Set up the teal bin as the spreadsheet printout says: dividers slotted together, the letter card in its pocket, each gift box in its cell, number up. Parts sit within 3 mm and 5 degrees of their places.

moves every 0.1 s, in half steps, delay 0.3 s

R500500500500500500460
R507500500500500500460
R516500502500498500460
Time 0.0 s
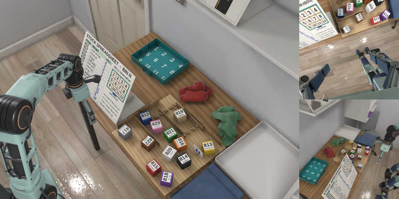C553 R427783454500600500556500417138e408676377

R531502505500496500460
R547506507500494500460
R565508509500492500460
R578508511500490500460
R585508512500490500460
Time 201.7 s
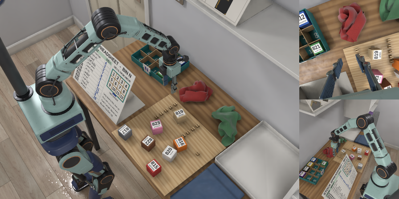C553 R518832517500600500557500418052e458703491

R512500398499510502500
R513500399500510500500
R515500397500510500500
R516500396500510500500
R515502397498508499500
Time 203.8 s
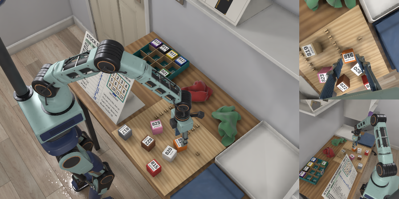C553 R527840452500600499539499408052e462711459

R500522500
R500520500
R500516500
R500514500
R500512500
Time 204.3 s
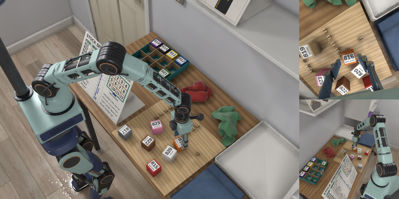C553 R527845452500600499539500408066e464714459

hold
R500502500
R500500500
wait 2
R500500500500500500478
hold
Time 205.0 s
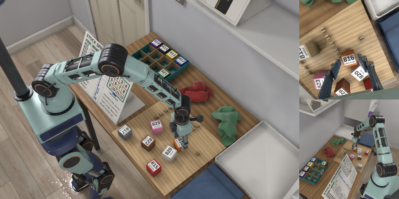C553 R527847452500600499539500408066e465715459

hold
hold
hold
hold
hold
hold
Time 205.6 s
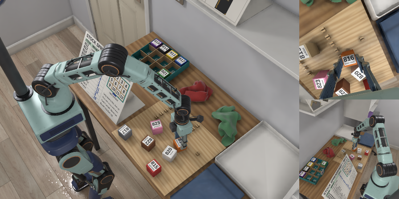C553 R527847452500600499539499408048e465715459

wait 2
R500492500
R498482499
R498470499
R500460500
R502452501
R500448503
R501442506
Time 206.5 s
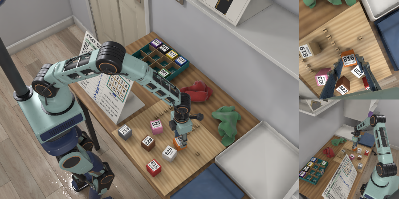C553 R527841452500600499539499408048e462711459

R499444512
R498452530502496501500
R499464553502494501500
R499480570499494502500
R498494582499494502500
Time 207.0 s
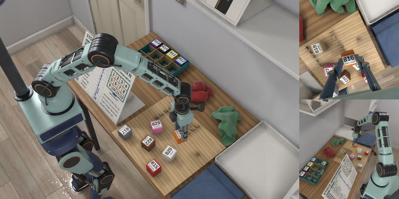C553 R526826455500600500540500408048e457704461

R500500586500494500500
R499500583501494498500
R498502585501492498500
R498502585500492500500
R498502585502492501500
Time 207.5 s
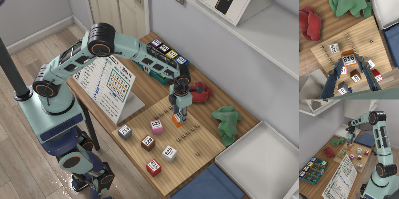C553 R526824477500600499545500411048e456701472

R496500588502492501500
R494500584500494500500
R495500585500494500500
R498500582501492498500
R499498580501492498500
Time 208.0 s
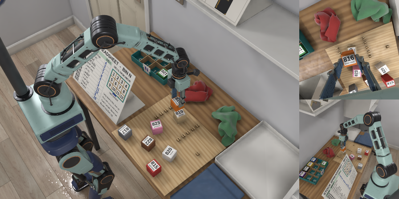C553 R525824500499600500551500414048e457702482

R498498582500494500500
R498498585500494500500
R498500585500492500500
R498500585501492498500
R498500585501494498500
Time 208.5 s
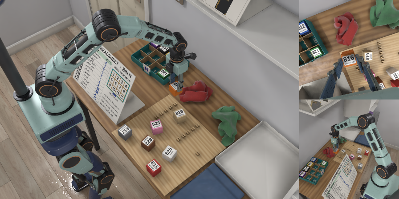C553 R524824523500600499557500418048e458705493

R498500585500494500500
R500502586500492500500
R499502590503492500500
R498502589503492500500
R498502582501492498500
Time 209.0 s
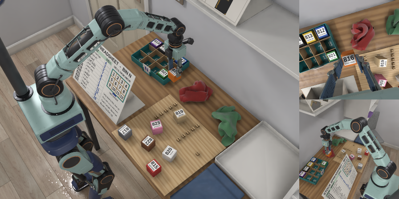C553 R524824546500600499563499422048e460711506

R497506576500494500500
R497510569500496500500
R500524552501496498500
R502538531
R502542511
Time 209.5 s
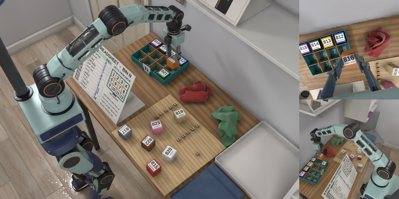C553 R523826569499600499567500426048e461721518

R500536503
R498528499
R500520500
R500510500
hold
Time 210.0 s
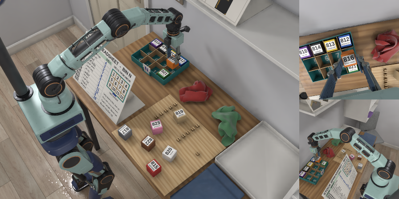C553 R523835573500600500568500427048e463728521

hold
hold
hold
R500500500499500502500
hold
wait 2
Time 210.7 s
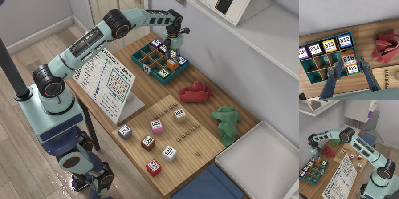C553 R523837573500600500568500427048e463729522

R500504500
R500510500
R498512499
R498510499
R498510499
R498510499
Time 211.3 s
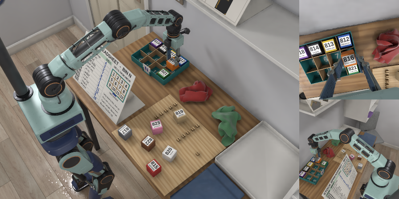C553 R523838573500600499568500427048e463730522

R500510500
R500510500
R500512500
R500512500
R500510500
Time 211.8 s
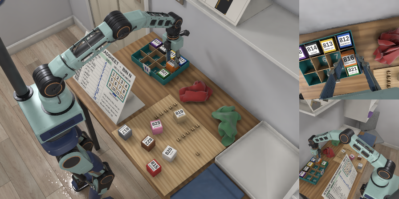C553 R523841572500600499568500427048e464731522

R500510500
R500510500
R500510500
R500510500
R500512500
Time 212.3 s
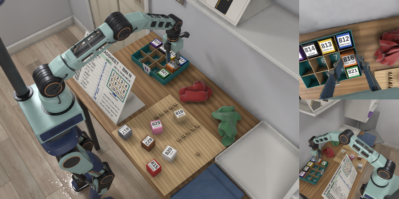C553 R523844572500600499568500427048e464733523

R500512500
R500510500
R500510500e506506495
R500510500
R501510498
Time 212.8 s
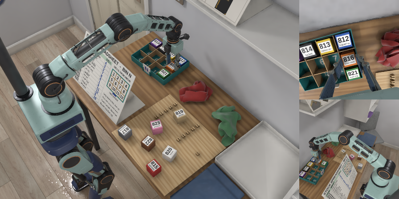C553 R523847572500600499568500427048e465735523

R500500500
hold
hold
R501500498
hold
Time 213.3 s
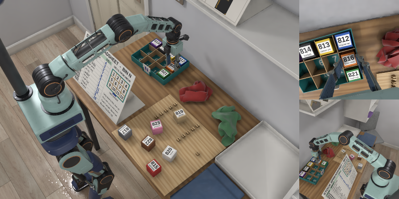C553 R523848573500600499568499427048e465735523

hold
R501500498500498500514
R501500498500498500504
hold
hold
hold
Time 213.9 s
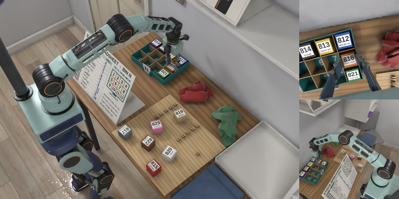C553 R523848572500600499569500427052e465735522

hold
R500488503
R499474502
R498456499
R497448493
R497444473500490500500
R497454449500480500500
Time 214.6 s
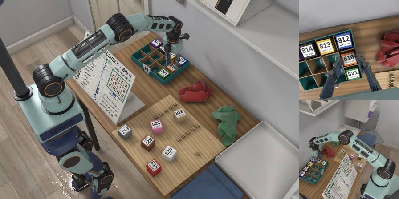C553 R523844572500600499569500427052e464732522

R496472426500472500500
R494492409499466502500
R492500405499464502500
R492500405499464502500
R492498405500464500500
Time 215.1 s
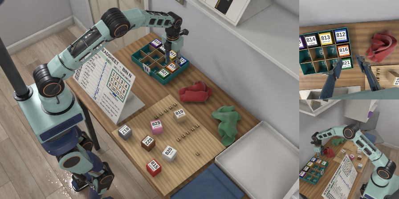C553 R522833559501600500580499440052e463718510

R492498405500464500500
R492500405499464502500
R492502408499466502500
R493502407499466502500
R494498405499464502500
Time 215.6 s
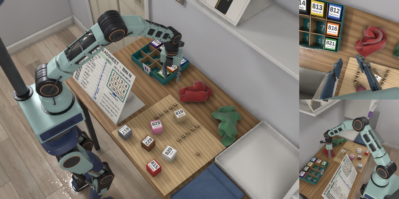C553 R520833533501600500596499471052e462709492

R496498406499464502500
R498500407500466500500
R496502406500466500500
R490504407499464502500
R492502405499462502500
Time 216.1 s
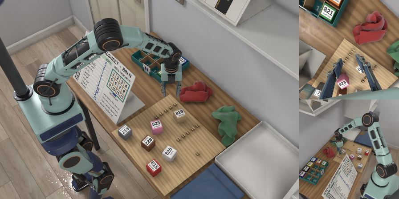C553 R519833507500600500600500505052e460704475

R494500405500464500500
R493500407500466500500
R493500404500464500500
R493498407500464500500
R493496407500464500500e478508435
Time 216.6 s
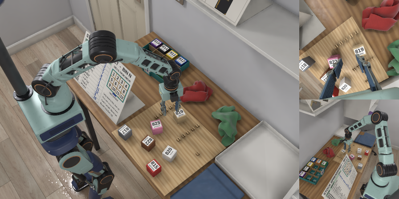C553 R517833481501600500593500538052e456703458

R494496402499464502500
R497498402499464502500
R498500410500466500500
R495504418500470500500
R497520446500480500500
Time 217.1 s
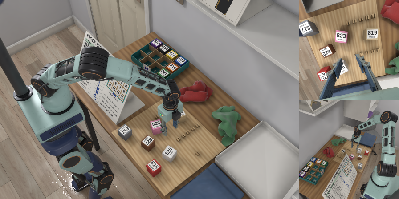C553 R515832455500600500574500567052e450705441

R498536469498488499500
R499538487498494499500
R498526496
R499514502
hold
